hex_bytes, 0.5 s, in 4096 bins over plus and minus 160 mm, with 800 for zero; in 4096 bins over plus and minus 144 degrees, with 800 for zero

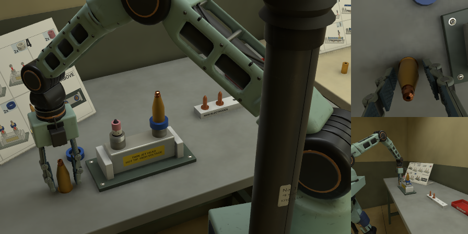R -280 741 858, 0 100 -1, 91 0 42, 48. Base. Camera 775, -1 55 83, 100 2 0

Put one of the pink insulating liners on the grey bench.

80286532D800800800B9D800800800
